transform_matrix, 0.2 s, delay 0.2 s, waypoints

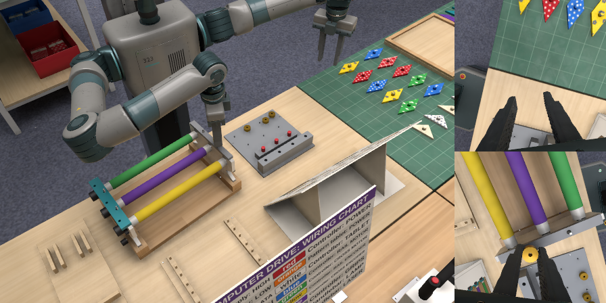R 503 0 1042, 0 0 -100, -93 38 0, 24. L 397 499 1059, 0 0 -100, 87 50 0, 45. Base. Camera 1224 -318 1902, -58 28 -76, 49 87 -6
right matrix: -0.378 -0.926 -0.003 0.503 -0.926 0.378 0.000 0.000 0.001 0.003 -1.000 1.042; gripper: 0.024
left matrix: -0.497 0.868 -0.003 0.397 0.868 0.497 -0.001 0.499 0.000 -0.003 -1.000 1.059; gripper: 0.045
base: 0.000 0.000 0.000

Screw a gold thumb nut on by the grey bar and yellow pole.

right matrix: -0.384 -0.923 -0.004 0.503 -0.923 0.384 -0.002 0.000 0.003 0.003 -1.000 1.037; gripper: 0.019
left matrix: -0.492 0.871 0.002 0.397 0.871 0.492 -0.010 0.499 -0.010 -0.003 -1.000 1.059
